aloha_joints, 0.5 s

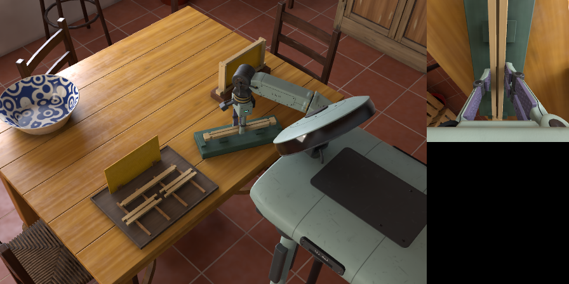R joints 89 102 -78 108 -75 97 -41, 609 -254 69, 0 0 -100, 89 -46 0, 26. Torso joints 555. Camera -221 766 1406, 47 -49 -74, -72 -70 1
[1.559, 1.778, -1.363, 1.889, -1.306, 1.698, -0.723, 0.22, 0.555]

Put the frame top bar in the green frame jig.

[1.560, 1.767, -1.358, 1.883, -1.298, 1.691, -0.727, 0.00, 0.555]
